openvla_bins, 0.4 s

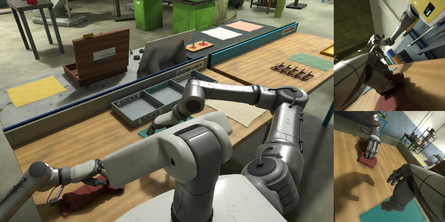R -15 126 936, 1 82 57, -98 -11 19, 59, tips 12 13 134, 25 88 136, 7 88 135, -12 89 131. L -207 260 886, 65 48 60, -69 69 20, 5, tips 16 -38 135, 25 -58 137, 6 -60 136, -11 -55 131. Base. Camera 755, -1 -82 -58

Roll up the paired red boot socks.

128 128 128 128 128 128 146 128 128 128 128 128 128 128 128 128 128 128 128 128 125 125 128 128 128 91 126 139 129 127 116 127 128 120 128 128 115 128 128 128 128
